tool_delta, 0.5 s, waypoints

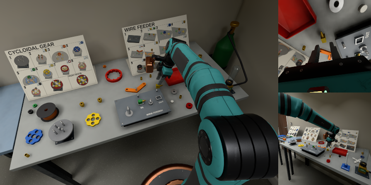R 76 668 649, -33 94 -3, 7 0 -100, 32. Camera 734, -5 76 64, 100 6 0

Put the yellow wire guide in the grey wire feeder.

R511498537500501497500
